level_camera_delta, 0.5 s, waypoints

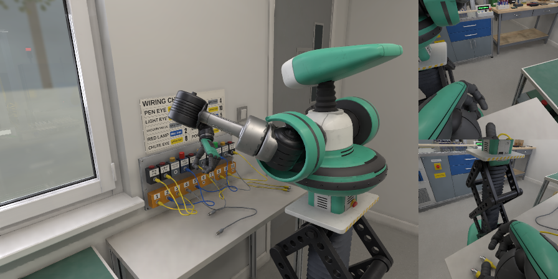R 388 559 1318, 52 84 -11, -21 0 -98, 11, tips 17 28 106, 17 66 108, 7 43 74, -10 40 66, -21 39 60. L -56 387 929, -45 84 -29, -65 -9 75, 13, tips 18 -27 106, 17 -67 107, 7 -43 74, -10 -40 66, -21 -39 59. Base. Camera 666, -1 27 96, 100 5 0

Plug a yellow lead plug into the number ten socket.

R509560502500516500501t499500500i500499500m500500500r500500500l500500500 L500500500500500500499t500500500i500500501m500499499r500500500l499499499 B500500500
